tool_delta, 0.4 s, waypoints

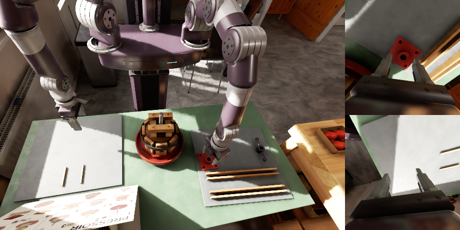R -353 630 421, 0 100 0, 10 0 -100, 70. L 232 698 307, 0 100 0, 53 0 -85, 56. Base. Camera 760, 7 80 60, 100 -9 0

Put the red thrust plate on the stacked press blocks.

R500500500 L500502528500500500500 B500500500
